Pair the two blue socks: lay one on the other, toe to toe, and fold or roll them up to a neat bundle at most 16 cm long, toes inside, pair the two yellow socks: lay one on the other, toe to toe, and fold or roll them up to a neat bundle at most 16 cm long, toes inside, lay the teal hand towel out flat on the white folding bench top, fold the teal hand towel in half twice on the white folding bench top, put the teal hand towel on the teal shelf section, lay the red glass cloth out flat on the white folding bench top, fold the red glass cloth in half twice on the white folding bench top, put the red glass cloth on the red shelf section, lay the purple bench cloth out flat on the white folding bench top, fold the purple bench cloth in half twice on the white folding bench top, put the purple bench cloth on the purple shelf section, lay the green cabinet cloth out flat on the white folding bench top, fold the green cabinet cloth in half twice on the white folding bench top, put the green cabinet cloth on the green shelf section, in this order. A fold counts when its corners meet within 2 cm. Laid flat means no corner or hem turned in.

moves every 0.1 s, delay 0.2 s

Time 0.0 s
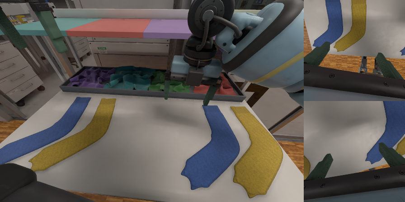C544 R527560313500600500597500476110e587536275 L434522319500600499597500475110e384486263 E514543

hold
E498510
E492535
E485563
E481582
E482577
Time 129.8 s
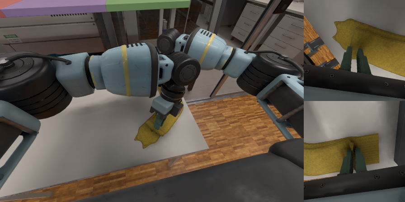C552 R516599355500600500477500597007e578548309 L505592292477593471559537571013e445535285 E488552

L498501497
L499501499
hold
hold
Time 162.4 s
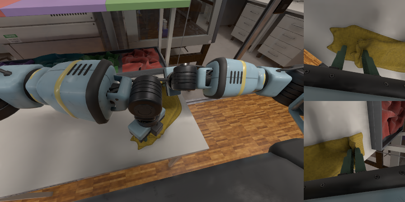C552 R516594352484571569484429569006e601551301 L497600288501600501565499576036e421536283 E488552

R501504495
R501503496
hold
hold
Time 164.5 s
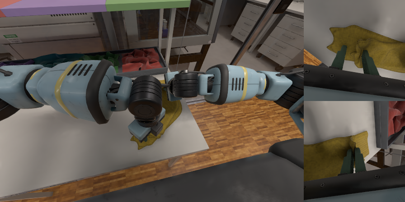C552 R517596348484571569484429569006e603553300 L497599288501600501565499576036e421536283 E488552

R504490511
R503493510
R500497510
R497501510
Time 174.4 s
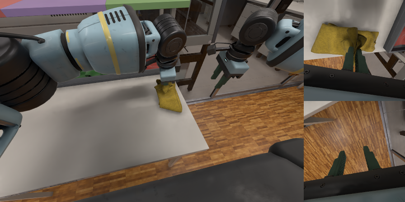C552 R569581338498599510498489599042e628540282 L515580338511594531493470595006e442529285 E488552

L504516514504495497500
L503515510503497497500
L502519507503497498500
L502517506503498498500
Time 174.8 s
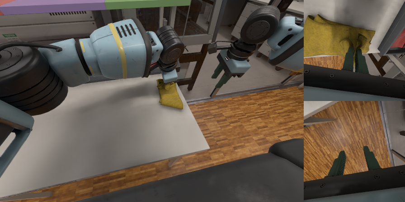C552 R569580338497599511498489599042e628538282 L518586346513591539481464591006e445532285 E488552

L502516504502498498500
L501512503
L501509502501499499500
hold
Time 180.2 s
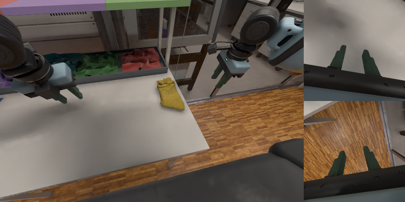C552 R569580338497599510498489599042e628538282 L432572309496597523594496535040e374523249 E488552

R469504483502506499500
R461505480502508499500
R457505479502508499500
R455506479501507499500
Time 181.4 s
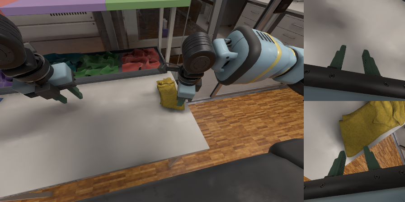C552 R528588320503599516519484597042e604541301 L432572310496597523593496535040e374523249 E488552

R491513498
R496511499
R499509500
R500508500
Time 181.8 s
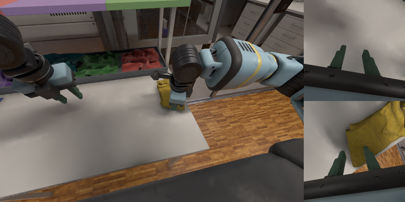C552 R523594319503599516519484597042e599544303 L432572310496597523593496535040e374523249 E488552

R500507500
R500505500
R500504500
R500504500
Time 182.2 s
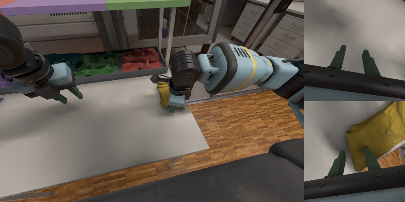C552 R523598319503599516519484597042e598546303 L432572310496597523593496535040e374523249 E488552

hold
hold
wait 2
R500501501500500500494
R501501502500500500488
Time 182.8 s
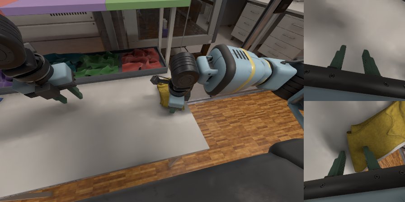C552 R523599319503599516519484597042e598547303 L432572310496597523593496535040e374523249 E488552

R501501502
R501501502500500500492
R501502503
R500502503499500500494
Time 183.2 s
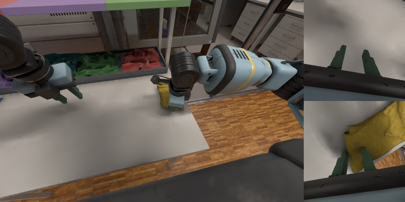C552 R523599320503599516519484597030e599547303 L432572310496597523593496535040e374523249 E488552

R500502503
R500502502500500500493
R501502502
R501502503500500500495
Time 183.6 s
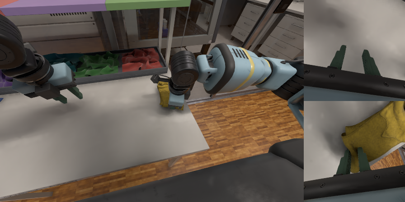C552 R523599321503599516519484597017e599547303 L432572310496597523593496535040e374523249 E488552

R501502503
R501502503
R501502503
R500502503
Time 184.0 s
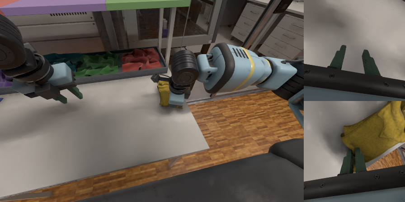C552 R524598322503599516519484597007e599547303 L432572310496597523593496535040e374523249 E488552

hold
hold
R501502501
hold
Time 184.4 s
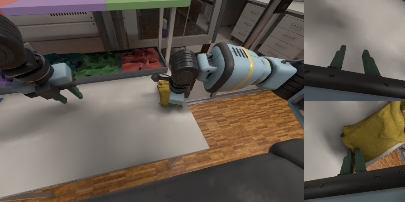C552 R524598323503599516519484597006e599547303 L432572310496597523593496535040e374523249 E488552

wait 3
R500499502
R499495503499499500500
R499489504499497500500e499491501
R499484506500497500500
R499481507500496501500
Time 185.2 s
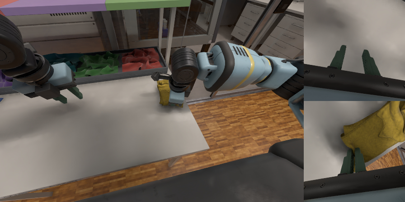C552 R524597323503599515518484597005e599546303 L432572310496597523593496535040e374523249 E488552

R498481508500495501495
R498481513500493501500
R497481516500491501500
R496483520500489500500
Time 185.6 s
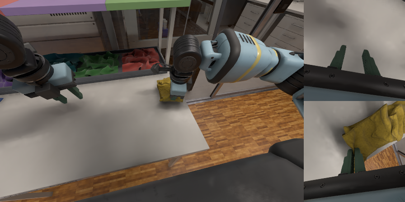C552 R523590326501599515512485598004e598542303 L432572310496597523593496535040e374523249 E488552

R495486523500487500500
R495490525500487500500
R496493525501488499500
R496496525501489498500
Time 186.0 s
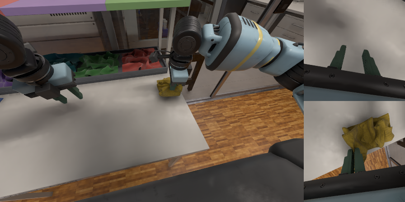C552 R521583334498599515496485599004e596539304 L432572310496597523593496535040e374523249 E488552

R495498526501489498500e487495504
R495502526499490499500e487497504
R496506525497491500500e486501504 L500500500
R496511522496493500500
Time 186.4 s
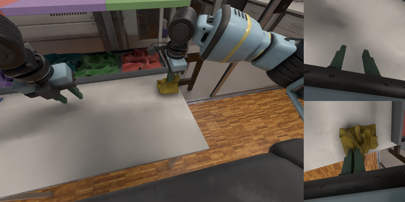C552 R520581345498599515479485597004e591538306 L432573310496597523593496535040e374523249 E488552

R496512518496494499500
R498515513496496498500
R499515509496497499500
R499517507497498499500
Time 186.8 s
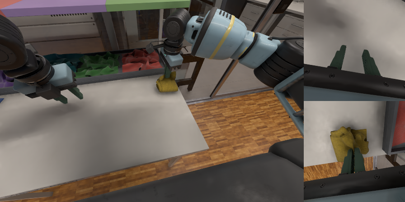C552 R518585355497600508468491594004e584540308 L432573310496597523593496535040e374523249 E488552

R499516506497498498500
R499513504
R500509502498499499500
R500505501
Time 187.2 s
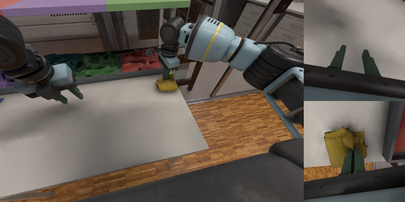C552 R517592358499600503464497593004e579543309 L432573310496597523593496535040e374523249 E488552

hold
hold
hold
hold
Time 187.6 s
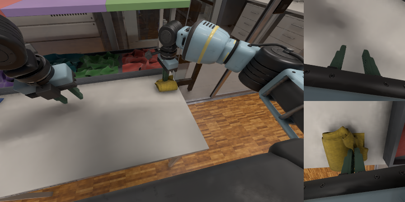C552 R517594359500600501464499593004e577544310 L432573310496597523593496535040e374523249 E488552

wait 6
R500500502500500500515
R499500503501500500514
R498500505
R498500506502500501508
R498500506502500501500
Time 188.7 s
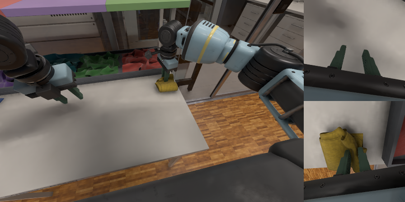C552 R517594360500600502464498593018e577544310 L432573310496597523593496535040e374523249 E488552

R498500506503500501500
R497498505504500502500
R498496504504500502500
R499494503505500502500
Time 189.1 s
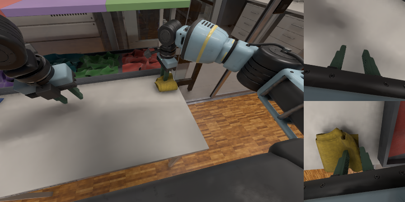C552 R516594362498600506464494593026e576544310 L432573310496597523593496535040e374523249 E488552

R499492503506500502505
R500489500507501503500
R501487497508501503497e518493497
R503485493507502503500
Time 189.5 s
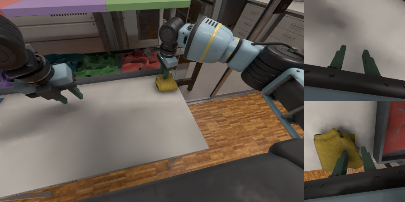C552 R515591364495599513464486592031e579543309 L432573310496597523593496535040e374523249 E488552

R504484490505503503500
R505484489502505502500
R506486487500508501500
R506487485499511502500
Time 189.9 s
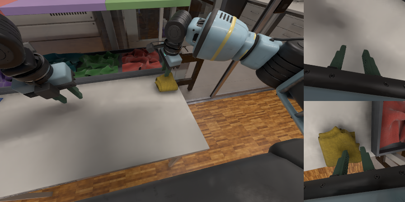C552 R517584360491597523469475592028e586539308 L432572309496597523594496535040e374523249 E488552

R507487484499513502500
R508488485500513501504
R507490487500512501500
R506493490499510501500
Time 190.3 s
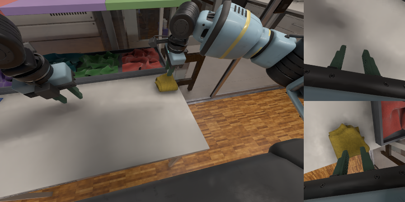C552 R520578354493597524485475596028e591537306 L432572309496597523593496535040e374523249 E488552

R504495493499507500500
hold
R500499499500501500500
R500500500500500500503
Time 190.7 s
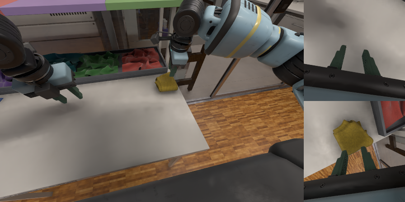C552 R522575350495597524498476597032e594536305 L432572309496597523593496535040e374523249 E488552

R500500500500500500503
R500500500500500500495
hold
hold
